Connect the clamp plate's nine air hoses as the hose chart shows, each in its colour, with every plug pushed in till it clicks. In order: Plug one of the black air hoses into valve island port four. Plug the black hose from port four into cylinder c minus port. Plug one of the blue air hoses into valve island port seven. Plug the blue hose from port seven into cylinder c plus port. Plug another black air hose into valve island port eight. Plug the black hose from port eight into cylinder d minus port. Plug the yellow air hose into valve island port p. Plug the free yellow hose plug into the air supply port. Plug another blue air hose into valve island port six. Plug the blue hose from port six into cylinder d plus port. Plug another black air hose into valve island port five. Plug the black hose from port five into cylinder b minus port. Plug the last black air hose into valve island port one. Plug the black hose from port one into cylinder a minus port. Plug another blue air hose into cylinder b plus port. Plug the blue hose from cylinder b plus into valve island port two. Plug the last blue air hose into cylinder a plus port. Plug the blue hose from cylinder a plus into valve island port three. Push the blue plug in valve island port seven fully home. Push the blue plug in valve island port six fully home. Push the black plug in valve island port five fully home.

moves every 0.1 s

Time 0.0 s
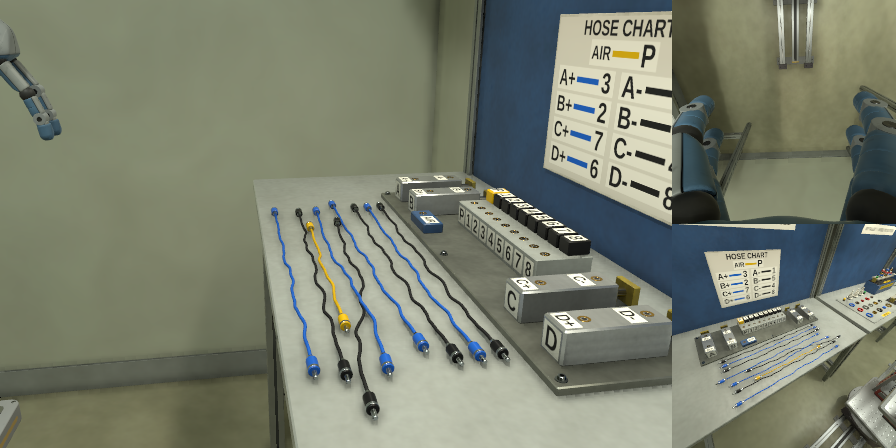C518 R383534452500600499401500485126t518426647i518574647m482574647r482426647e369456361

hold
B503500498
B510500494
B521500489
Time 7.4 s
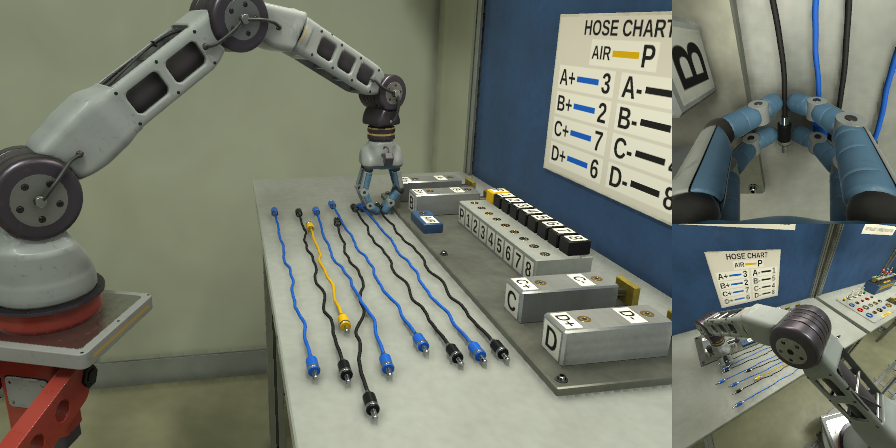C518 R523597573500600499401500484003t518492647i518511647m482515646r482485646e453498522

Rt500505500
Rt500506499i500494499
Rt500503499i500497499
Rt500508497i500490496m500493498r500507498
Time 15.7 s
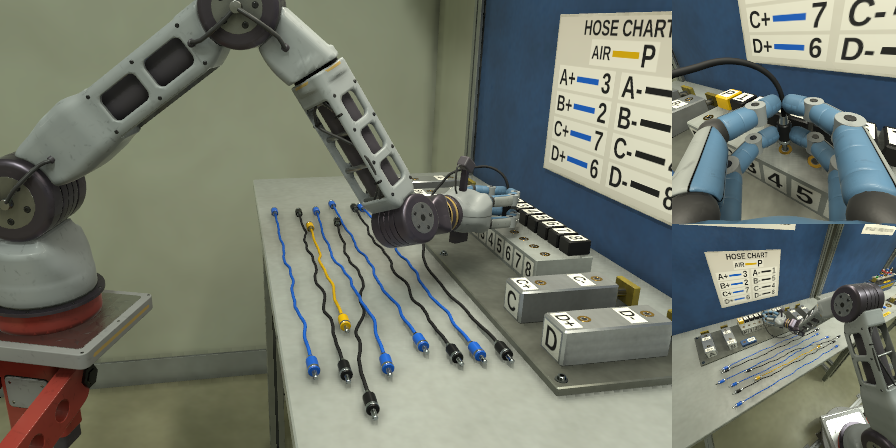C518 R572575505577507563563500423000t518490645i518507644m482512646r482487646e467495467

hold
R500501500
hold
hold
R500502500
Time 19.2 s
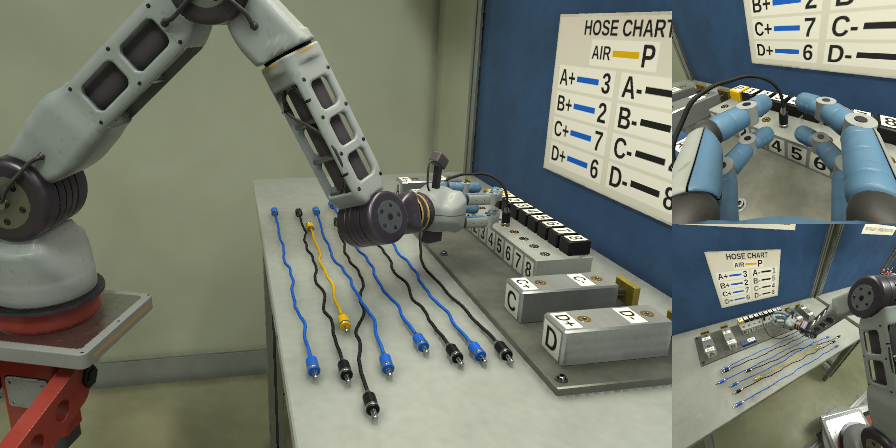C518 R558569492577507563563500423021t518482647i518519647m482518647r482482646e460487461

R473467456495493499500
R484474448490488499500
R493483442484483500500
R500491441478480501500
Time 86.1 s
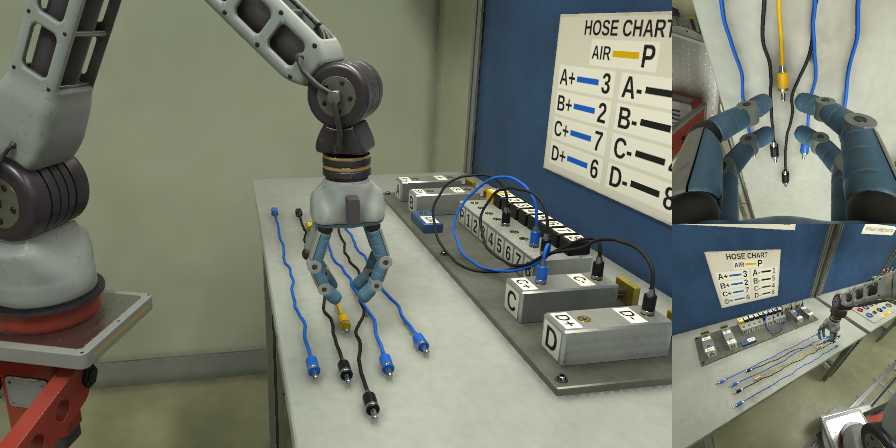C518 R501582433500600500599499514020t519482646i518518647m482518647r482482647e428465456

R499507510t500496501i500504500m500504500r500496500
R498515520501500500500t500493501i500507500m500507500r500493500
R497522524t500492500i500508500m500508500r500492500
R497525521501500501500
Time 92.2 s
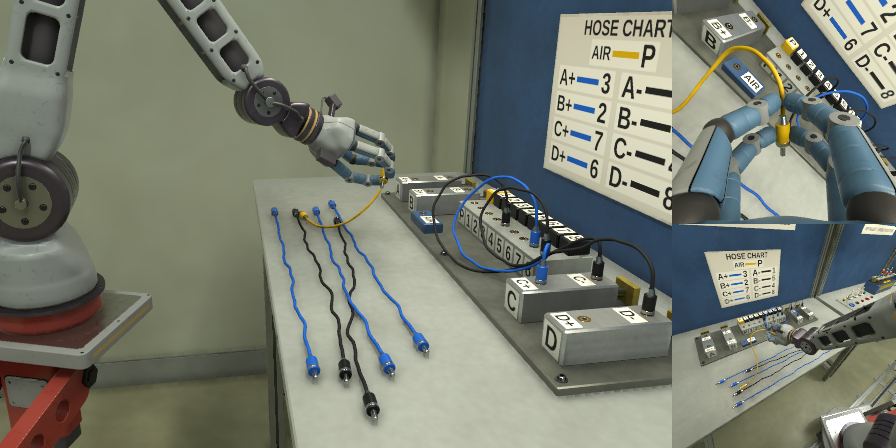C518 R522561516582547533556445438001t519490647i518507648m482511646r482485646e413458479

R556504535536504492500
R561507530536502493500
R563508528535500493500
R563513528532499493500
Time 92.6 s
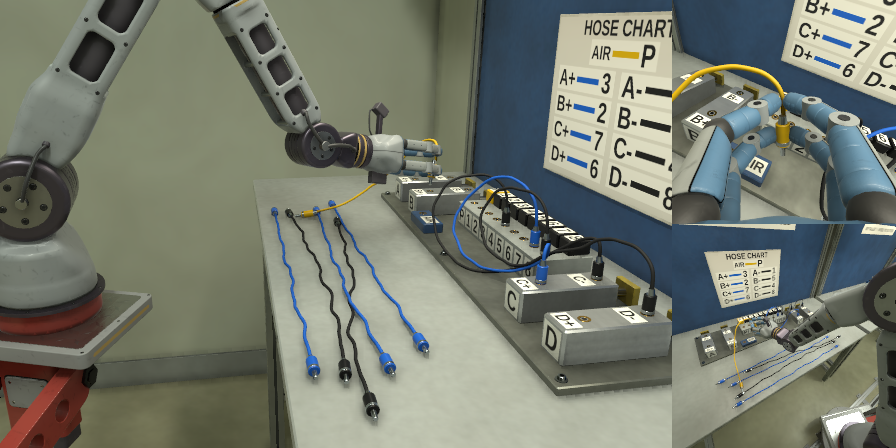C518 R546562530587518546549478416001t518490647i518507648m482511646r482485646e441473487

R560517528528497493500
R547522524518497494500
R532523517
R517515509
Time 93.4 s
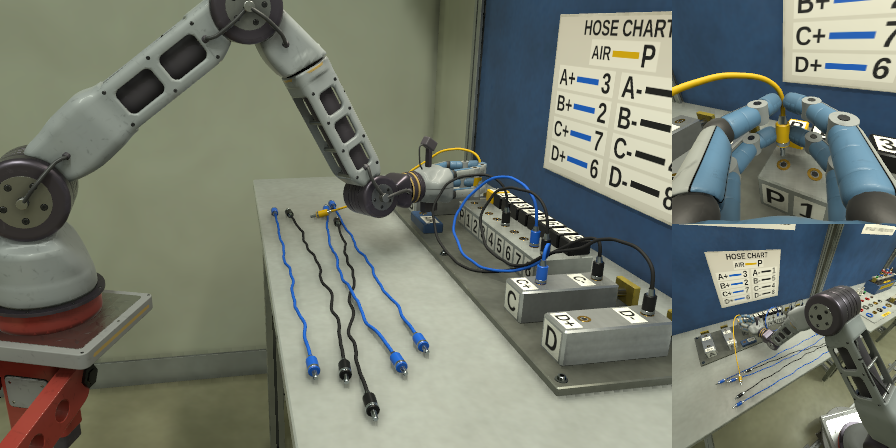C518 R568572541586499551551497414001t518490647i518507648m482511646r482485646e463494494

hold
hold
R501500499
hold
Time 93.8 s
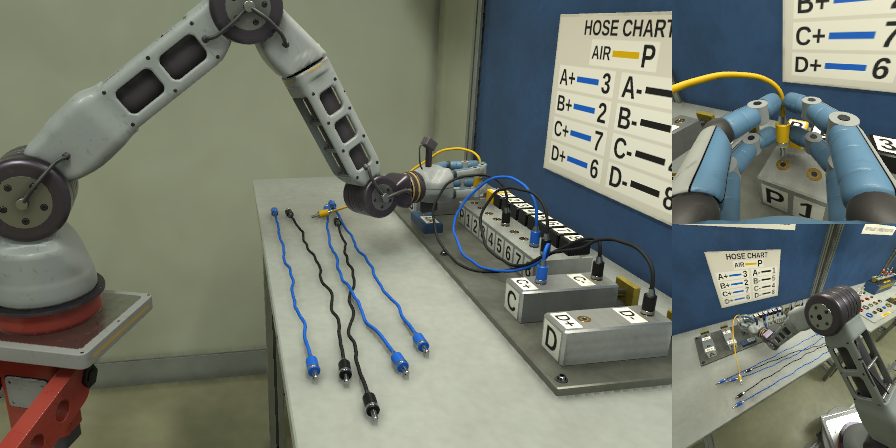C518 R568572541586499551551497414001t518490647i518507648m482511646r482485646e463494494

hold
hold
hold
hold
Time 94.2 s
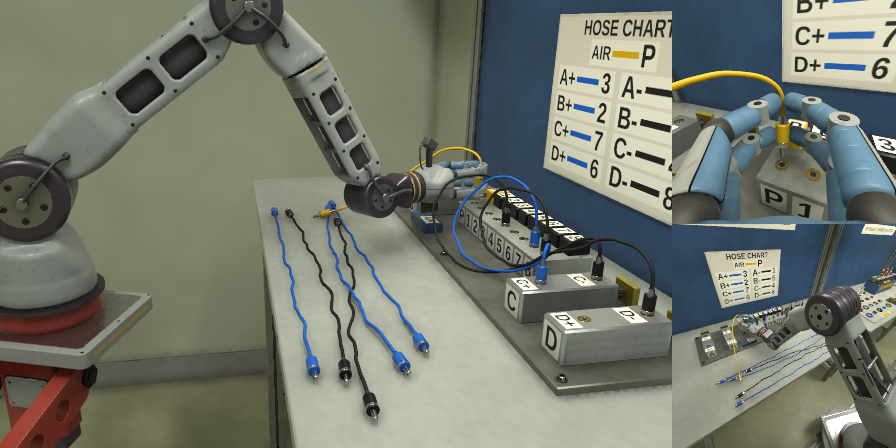C518 R568572541586499551551497414001t518491647i518507648m482511646r482485646e463494494

hold
hold
R498503499
R497507499
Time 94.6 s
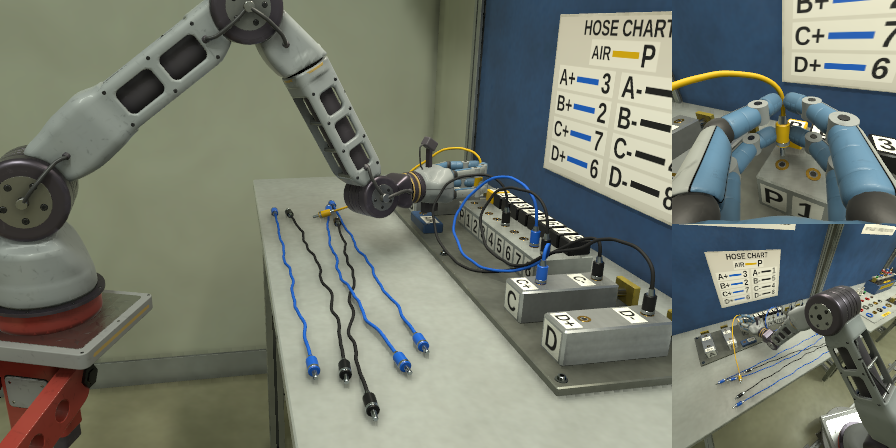C518 R568572541586499551551497414000t519491647i518507648m482511646r482485646e464494494

R497507499
R499505500
R501504500
R501504501
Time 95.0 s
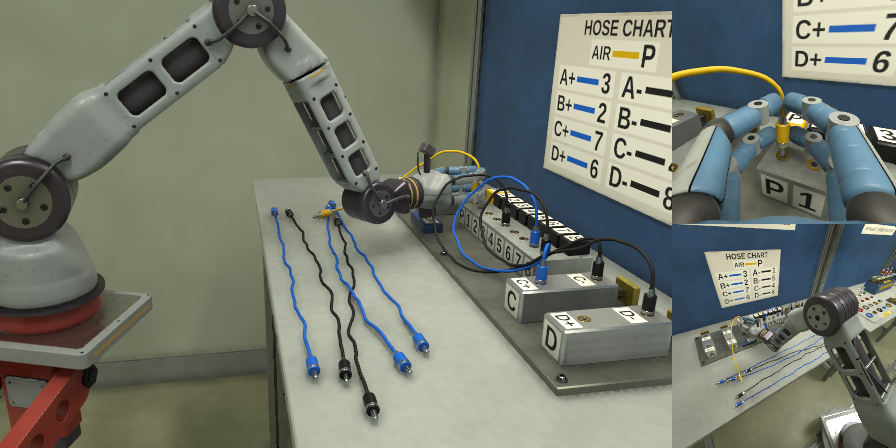C518 R567574541586499551551497414000t519491647i518507648m482511646r482485646e465496494

R500503500
R499503500
R500503499
hold
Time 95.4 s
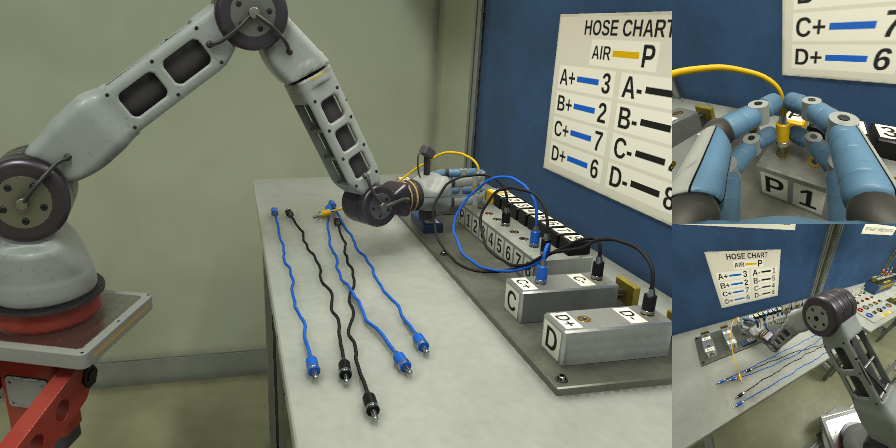C518 R567575541586499551551497414000t519492646i518507648m482511646r482486646e465497494

hold
hold
R498501499
R498502499
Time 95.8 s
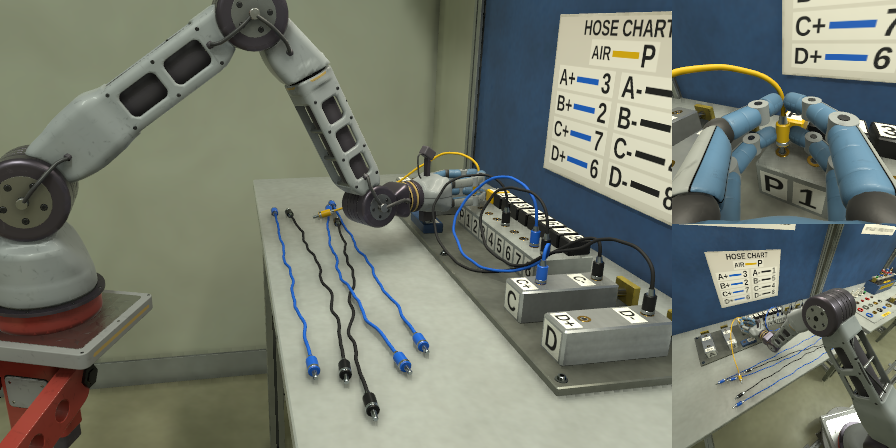C518 R567576540586499551551497414000t519492646i518508648m482511647r482485646e465497494

R498505499
R498507499
hold
hold
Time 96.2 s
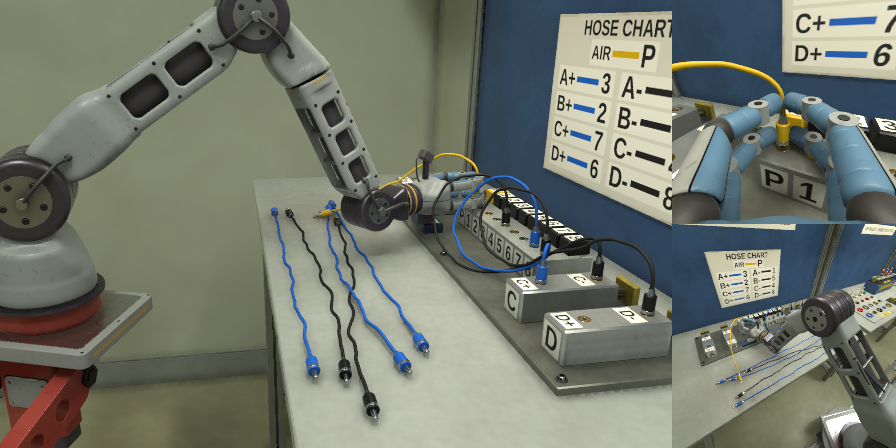C518 R567577540586498551551497414000t519492647i518508648m482511647r482486646e466498494

hold
R499503500
R499504500t500519490i500471482m500474486r500526487
R499506499t500526485i500462474m500465478r500535480
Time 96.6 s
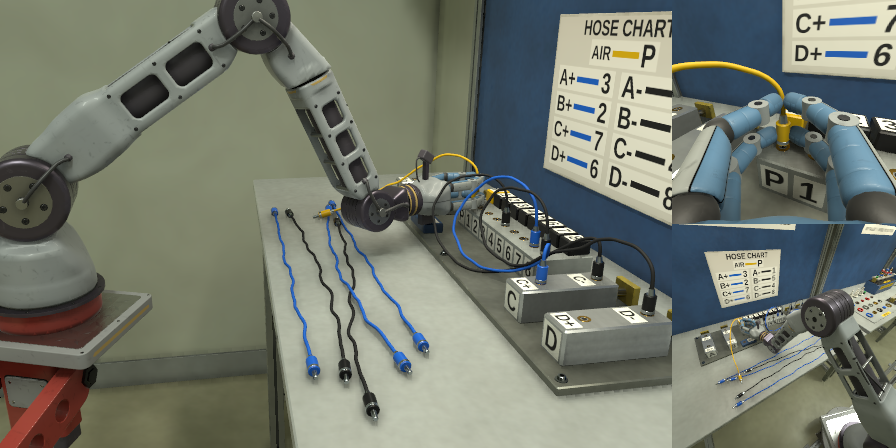C518 R567577540586498551551497414000t519492646i518507648m482511647r482486646e466498494

R499508499i500461473m500465477r500535479
R499510499t500526485
R499512500
R499511500
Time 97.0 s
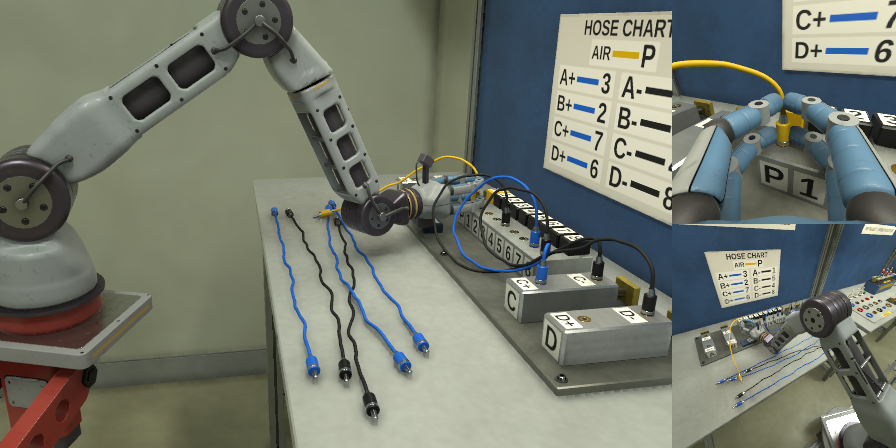C518 R567579540586497551551497414000t519492646i518507648m482511646r482486646e467499495

hold
R499508499499500502500
hold
hold
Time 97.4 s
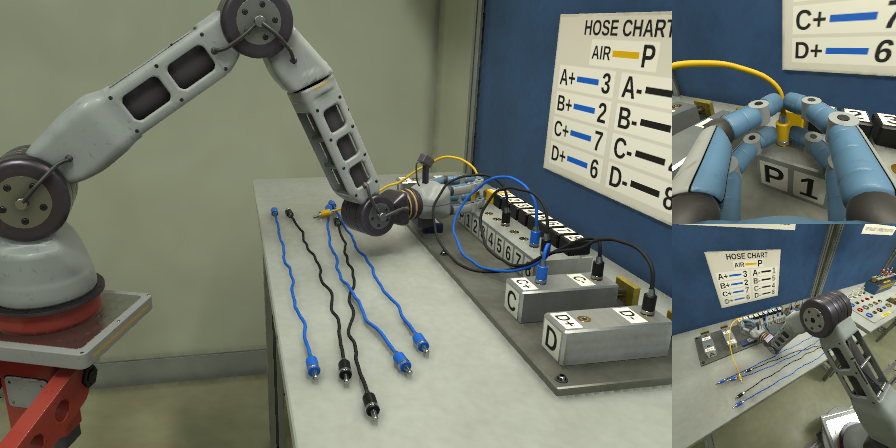C518 R567579540586497551551497414000t519492646i518507648m482510646r482486646e467499495

R499504499t500523487i500465477m500468481r500532482
R499500499t500511494i500482489m500482491r500519491
Rt500496499i500503497m500500498r500502498
R497500498t500491500i500510499m500507500r500496500
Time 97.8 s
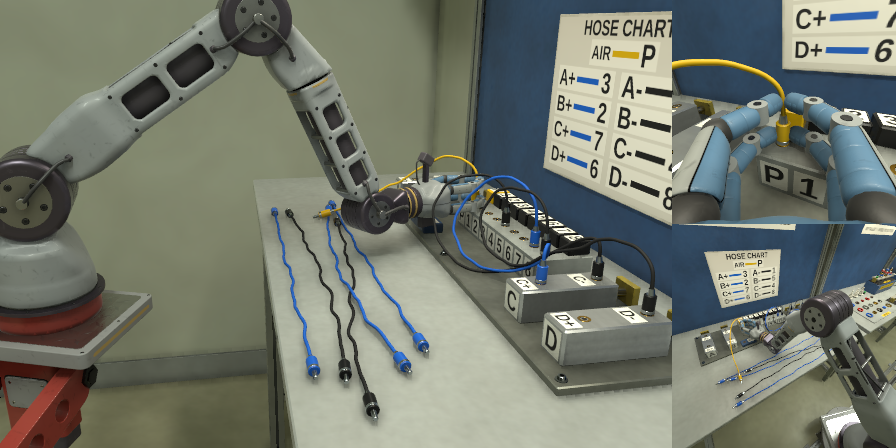C518 R567579540586498551551497414002t519491645i518509646m482512646r482485646e467499494

R489497494t500489501i500511499m500508500r500496500
R480492488
R471484482t500498500i500504500m500503500
R464479479
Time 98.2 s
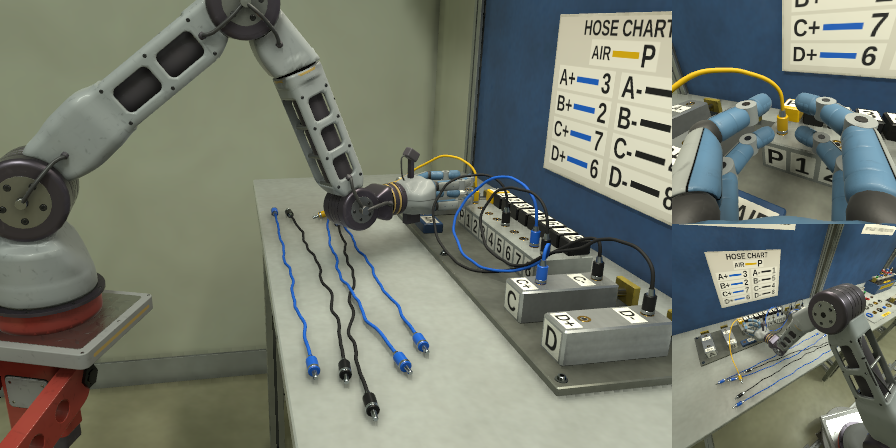C518 R557574534586499551551497414021t519481646i518518646m482519646r482482646e463493492

R461471480m500499500
R461468484499500503500
R457469496497501512500
R452474510495501522500
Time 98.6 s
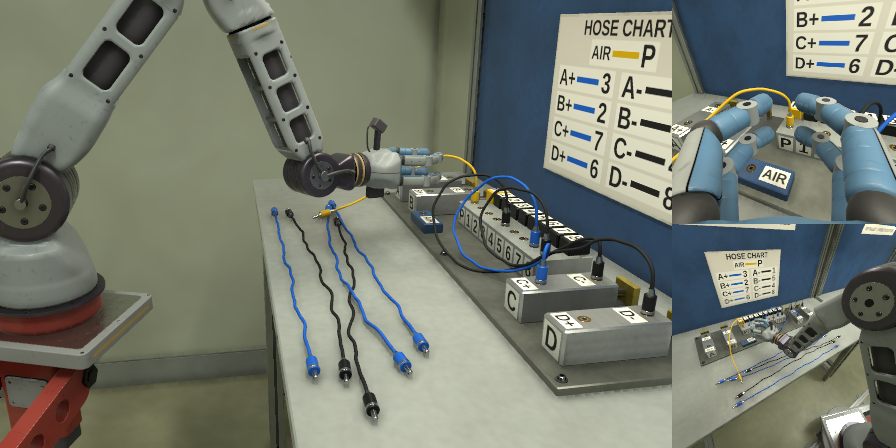C518 R539562530586510550550501414020t519482646i518518646m482518646r482482646e446476487

R451482520494502528500
R453491525493503530500
R456498527493504532500
R458502526493504533500
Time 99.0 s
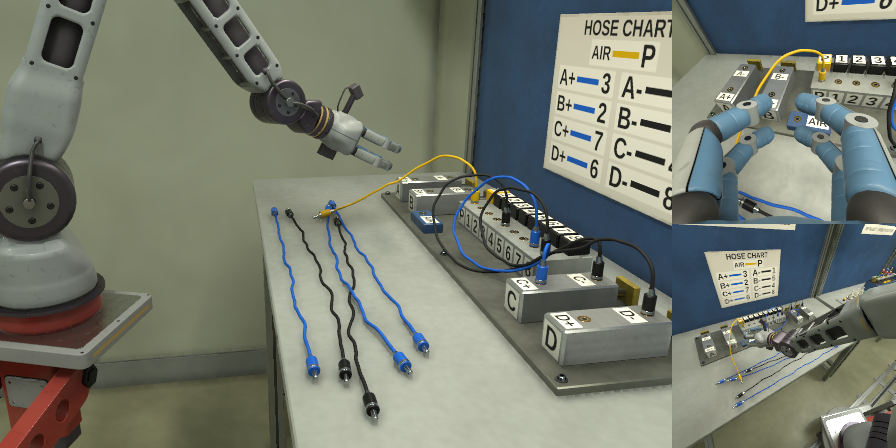C518 R520560540575550543543513411020t519482646i518518646m482518646r482482646e417461485

R464505523492505531500
R469507521492505528500
R470510521492505528500
R468515523489507530500
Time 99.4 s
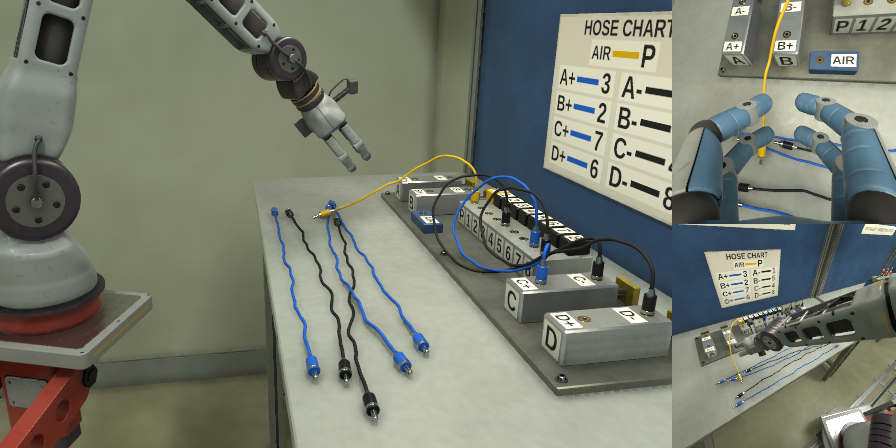C518 R505564548551580531529517406020t519482646i518518646m482518646r482482646e409458486

R465520525486508533500
R464526526484508535500
R466529524484507533500
R473532520486505526500
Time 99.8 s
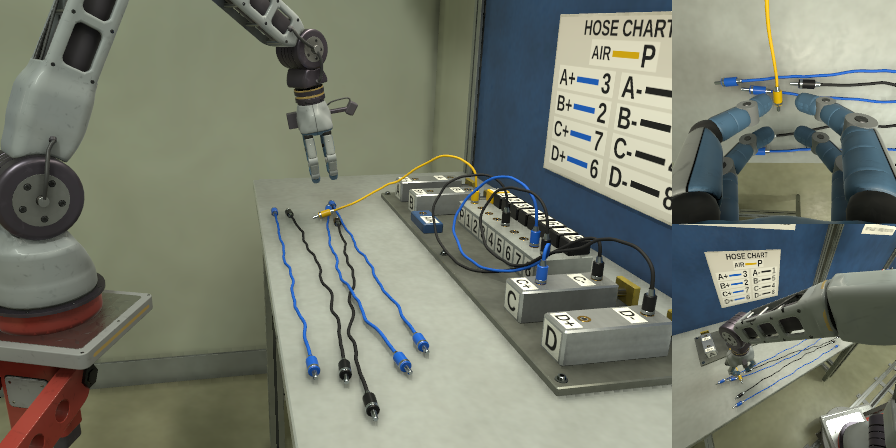C518 R490575557511599506512505401020t519482646i518518646m482518646r482482646e419464499

R481529513490502517500
R491519506495501509500
hold
R500501500
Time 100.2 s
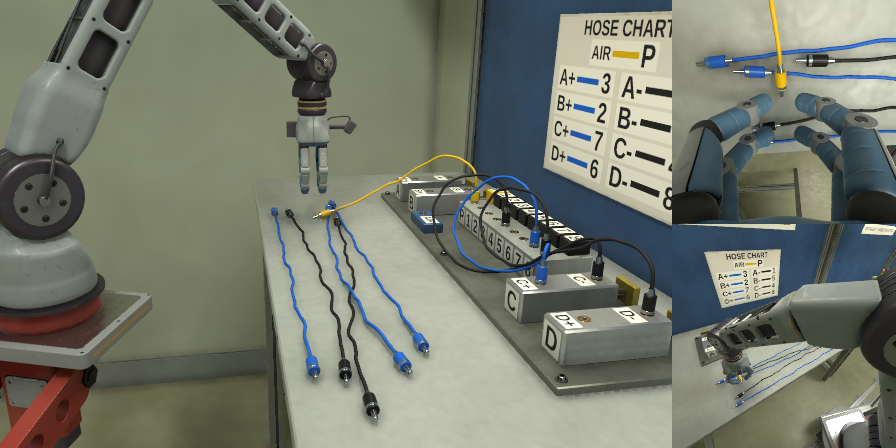C518 R486581560500600500510500401020t519482646i518518646m482518646r482482646e426470507

hold
hold
R509508503500500492500t500499500i500501500m500502500r500499500
R518516505501500484500t500497500i500503500m500503500r500497500
R521523506502499481500
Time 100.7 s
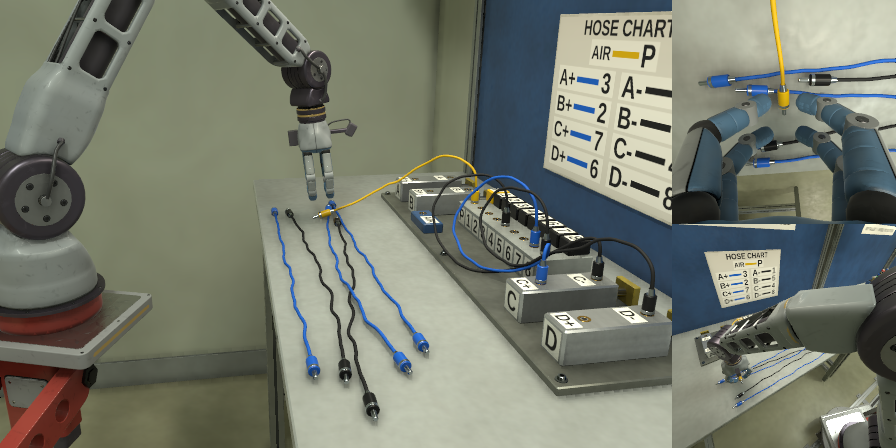C518 R491586561514599501510499401024t519480646i518520646m482520646r482480646e425470508

R519525505502499484500i500502500
R512526504502499490500
R505522502
R501513500
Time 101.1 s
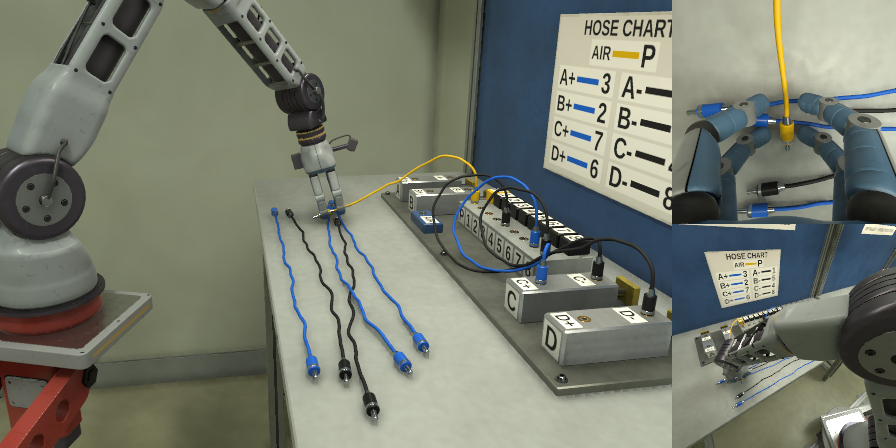C518 R496595562525597503511500401026t519479646i518521646m482521646r482479646e428473511

R500505500
hold
hold
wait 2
Rt500503500i500496500m500497500r500504500
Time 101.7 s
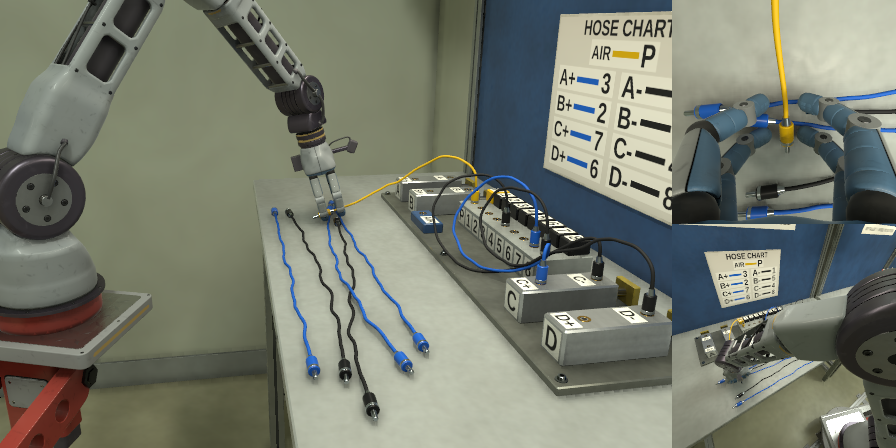C518 R496596562525597503511500401026t519479646i518521646m482521646r482479646e428473512

Rt500504500m500496500
Rt500504500i500496500r500504500
Rt500504500i500496500m500496500r500504500
Rt500504500i500496500m500496500r500504500
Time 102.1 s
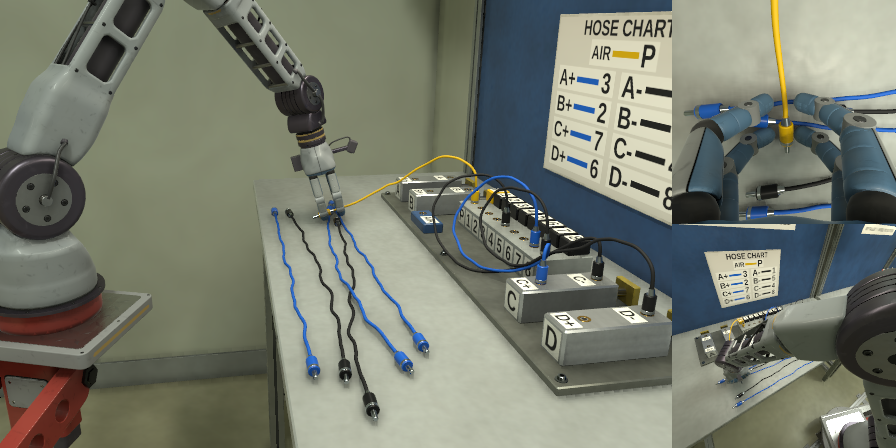C518 R496596562525597503511500401017t519484646i518517646m482517646r482483646e428473512

Rt500504500i500496500r500504500
Rt500504500i500496500m500496500r500504500
Rt500504500i500496500m500496500r500504500
Rt500504500i500496500m500501500r500499500
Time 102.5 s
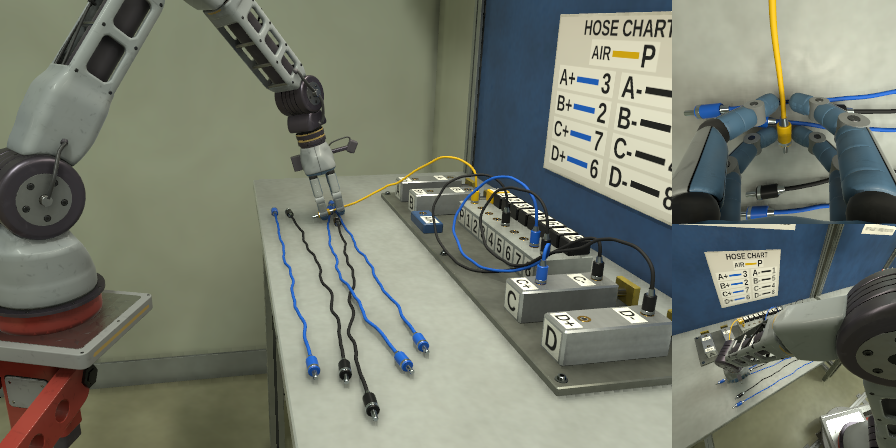C518 R496596562525597503511500401007t519489646i518512646m482514646r482486647e428473512

Rt500504500i500495500r500499500
Rt500504500i500495500
Rt500505500i500495500
Rt500505500i500494500
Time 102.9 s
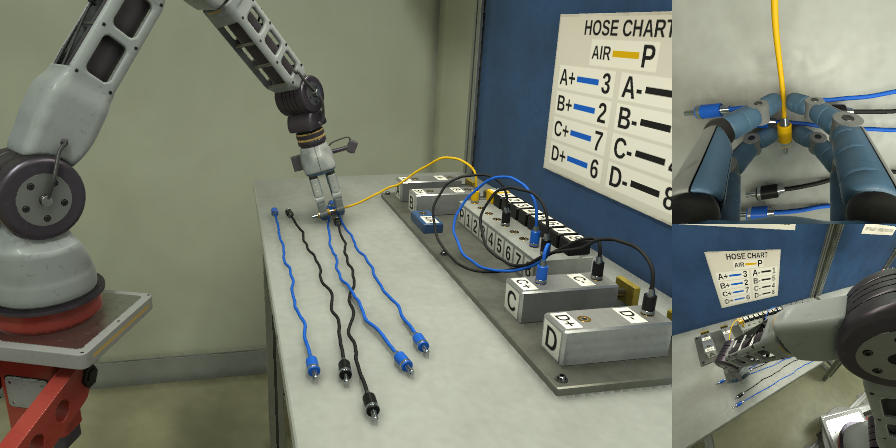C518 R496596562525597503511500401002t519492647i518509647m482515646r482486646e428473512

Rt500506499i500493499
Rt500504498i500495498m500499500r500502500
Rt500509495i500488494m500492497r500509497
Rt500514493i500482491m500485495r500515494
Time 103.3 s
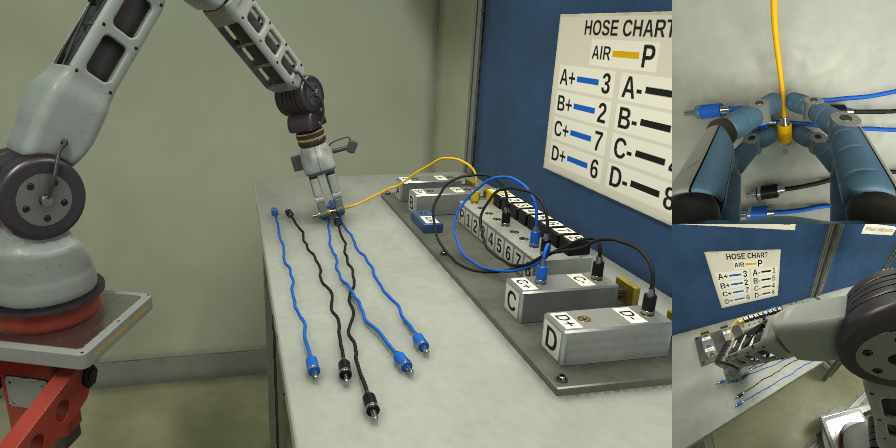C518 R496596562525597503511500401001t519492648i518509648m482515646r482487646e428473512

Rt500516493i500479490m500483494r500517493
Rt500514494i500481491m500486495r500514494
Rt500512495i500483493m500489496r500511496
Rt500511495i500484493m500490496r500510496
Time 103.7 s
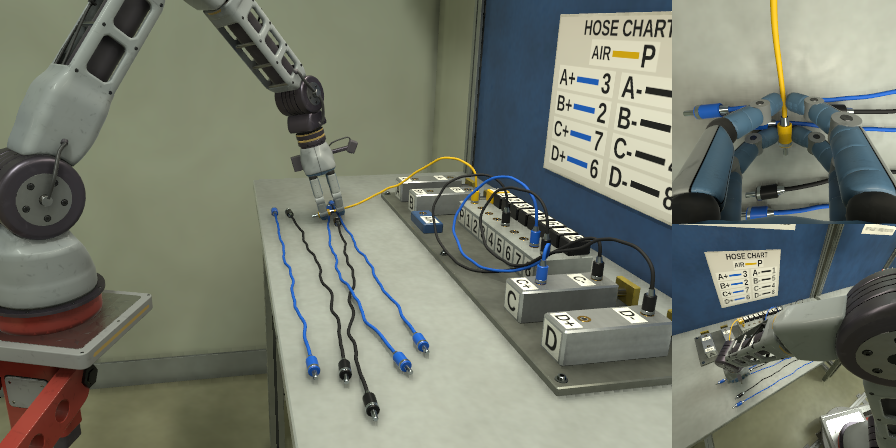C518 R496596562525597503511500401001t519492648i518509648m482513646r482488646e428473512

Rt500509496i500488495m500494498r500506498
R500500500
R502490500m500493498r500507498
R504479499499498499500m500493498
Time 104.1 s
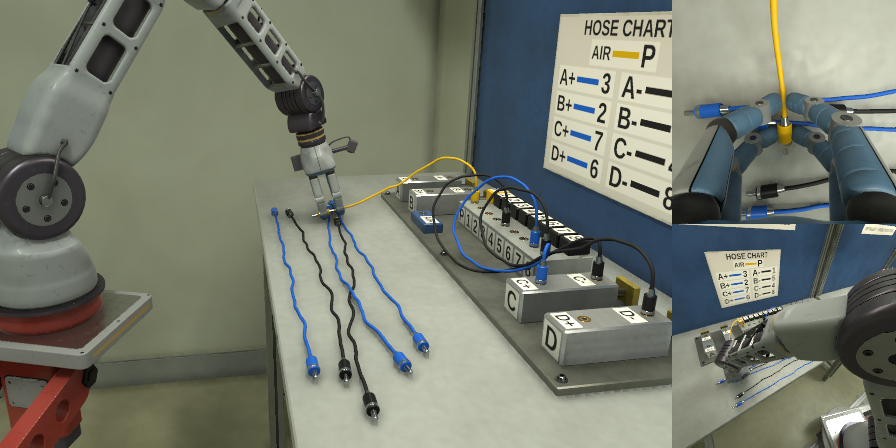C518 R496595562525597503511500401001t519492648i518509648m482514646r482487646e428473511

R504476498495489497500
R503481498490477496500
R503485499487471495500
R504487499486469495500m500492497r500508497
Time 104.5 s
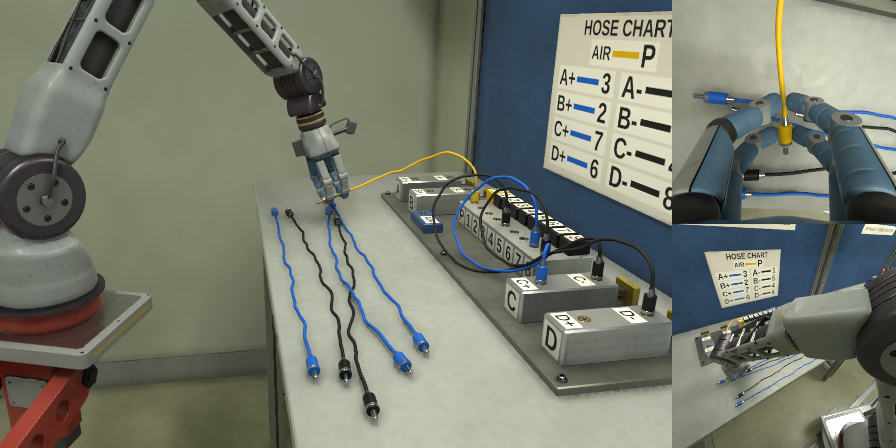C518 R498586561530595499537487408001t519492648i518509648m482514646r482487646e424470509

R504488499485469495500t500510495i500486493m500491496r500509496
R504489498484469495500t500512495i500484493m500489496r500511496
R503490498483470495500t500511495i500485493m500490496r500510496
R504491498482471496500i500484493m500489496r500511496
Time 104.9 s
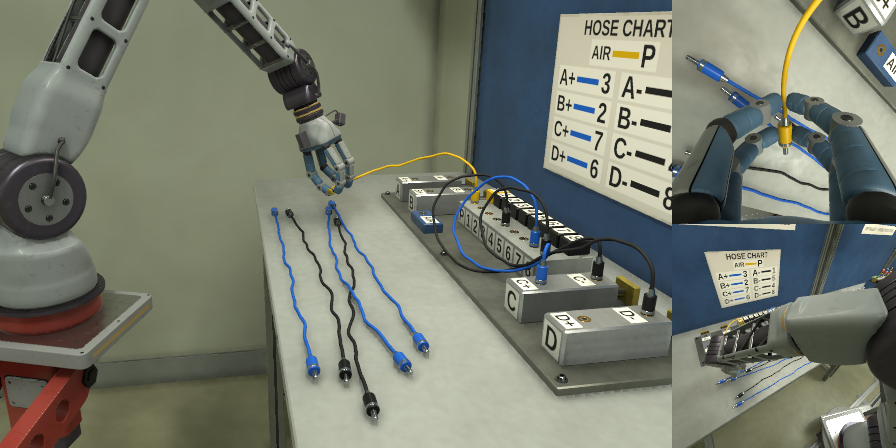C518 R500581560538592493571466439001t519492647i518509648m482514646r482488646e422469509

R505492498482471496500t500508497i500488496m500493498r500507498
R505492498482471497500
R504492498480471497500t500510496i500486495m500492497r500508497
R505492498480472497500t500509496i500488495m500493497r500507497
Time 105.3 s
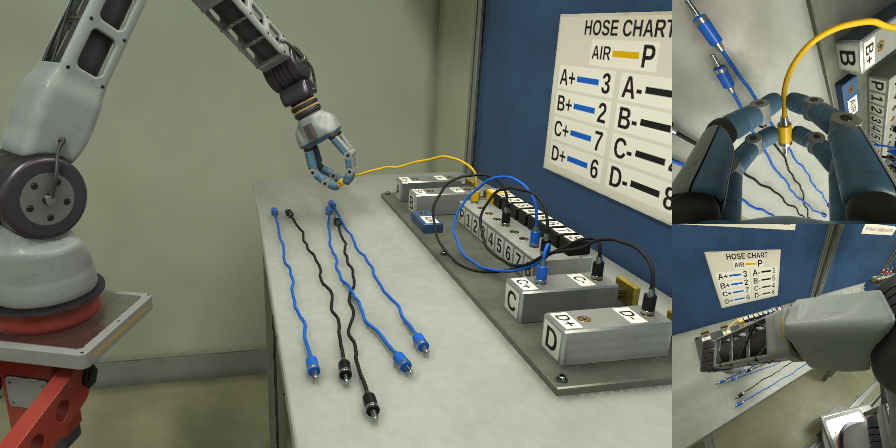C518 R502577559547587487586451485001t519492648i518509648m482514646r482487647e420469510

R505494498479472498500
R505494497478473498500
R506495498478473498500
R506495497477474499500
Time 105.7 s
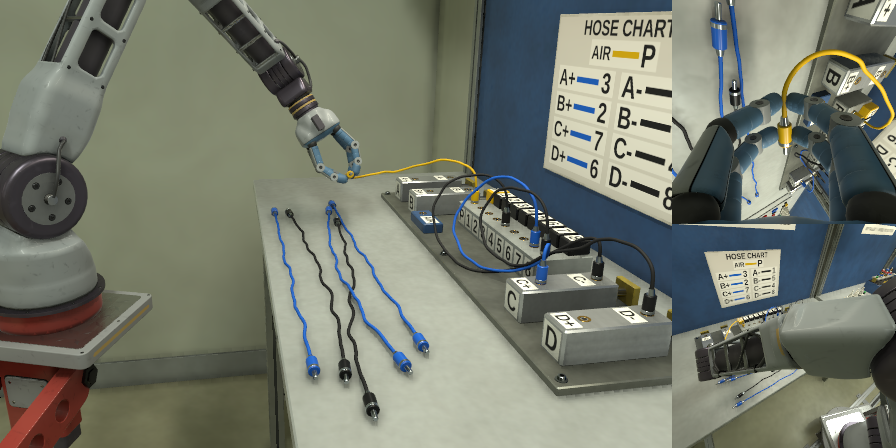C518 R504575558556581481581452534001t519492648i518509648m482514646r482487646e420469512

R506495497476475499500
R506495497476475499500
R506496497476475500500
R506497497475476501500
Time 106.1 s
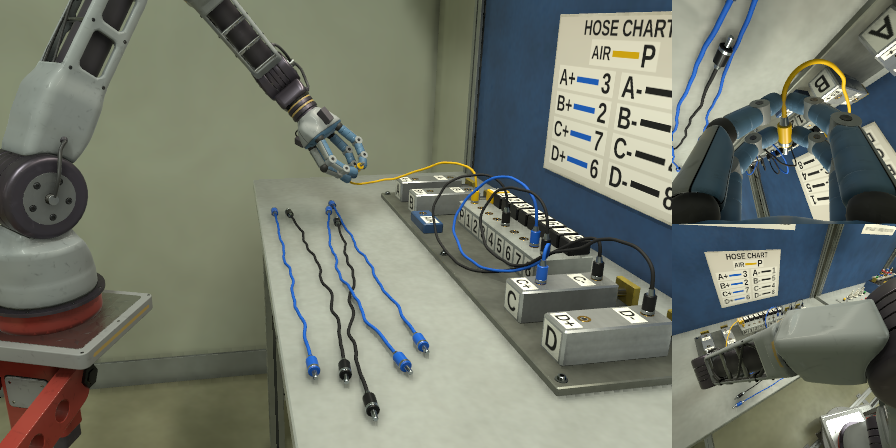C518 R507572557564573476560472575001t519492648i518509648m482514646r482487646e419470513

R506497497474477500500
R507497497474477500500
R507497496473478501500
R507498496473479501500r500508497
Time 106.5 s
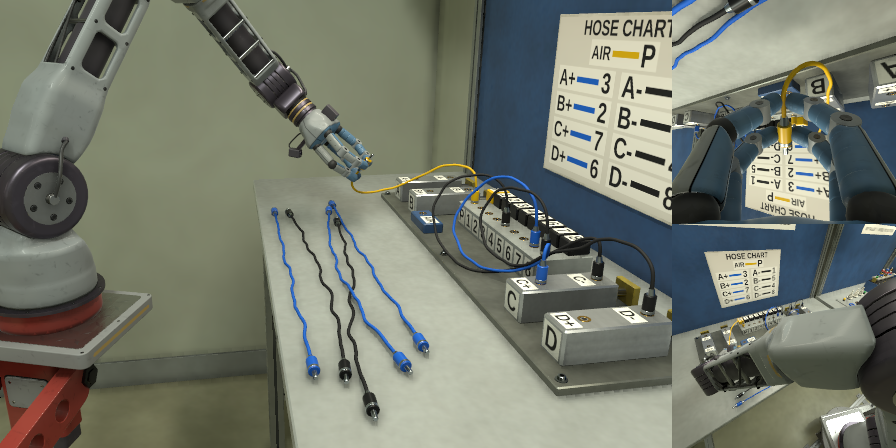C518 R510571555572564473531506595001t519492648i518509648m482514646r482487646e420471515

R507498497472479501500
R507498497472480501500r500507497
R507499496471480501500r500508497
R507499496471481502500t500511496i500486494m500491497r500509497
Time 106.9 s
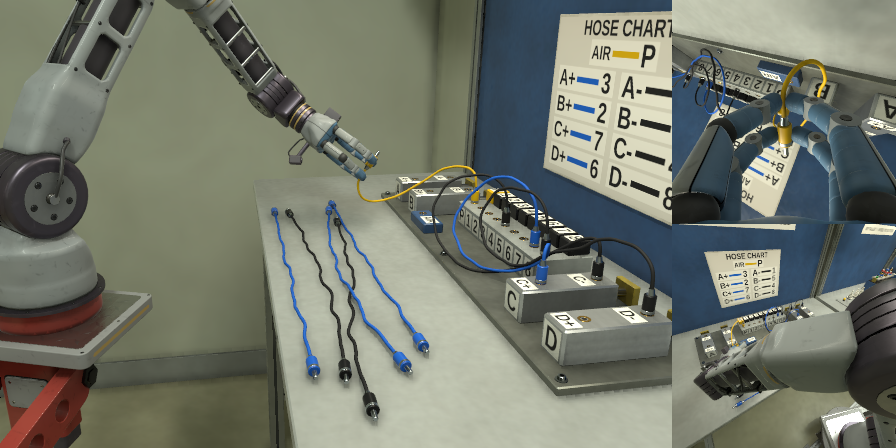C518 R514570554579554471503545589001t519492648i518509648m482514646r482487646e421473517

R507499496471482502500t500509496i500488494m500492497r500508497
R507499496470482501500i500488495m500493498r500507498
R508499496470483501500
R508499496470484502500t500510496i500486494m500491497r500508497
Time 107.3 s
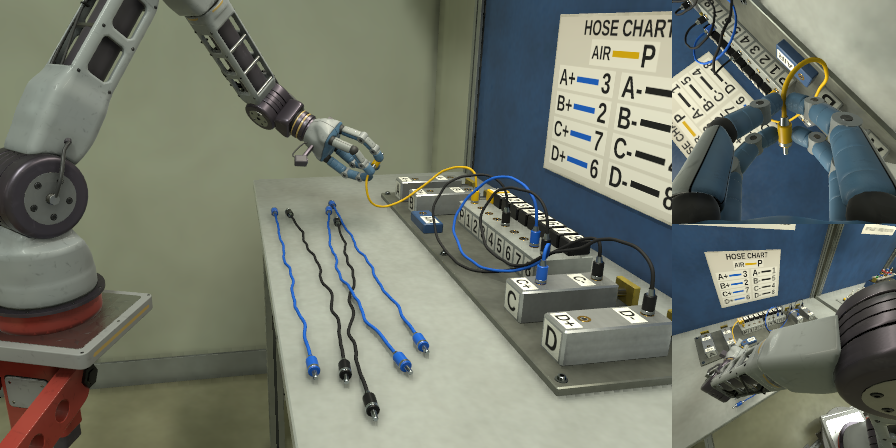C518 R517569552585543471481578560001t519492648i518509648m482514646r482487646e423474519

R508499496469484502500t499511495i500485493m500490496r500510496
R508500496468484501500t499512494i500483492m500488495r500512495
R508500496468485501500t500513494i500481491m500486494r500513494
R509500496469486501500i500483492m500488495r500512495
